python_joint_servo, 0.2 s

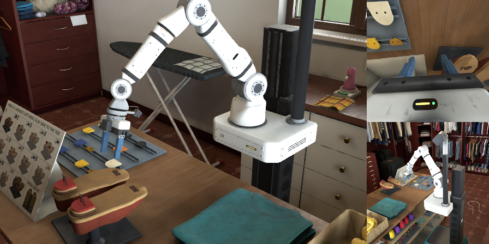R joints 15 33 102 19 28 -34, 654 -123 141, 33 7 -94, -6 100 5, 65. Torso joints 505. Base. Camera 1305 980 806, -61 -68 -41, -74 68 -2
arm.servo_j([0.261, 0.581, 1.785, 0.340, 0.487, -0.591])
arm.gripper.move(0.065)
torso.move(0.505)
base.move(0.000, 0.000, 0.000)

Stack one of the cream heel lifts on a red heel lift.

arm.servo_j([0.361, 0.598, 1.863, 0.435, 0.405, -0.777])
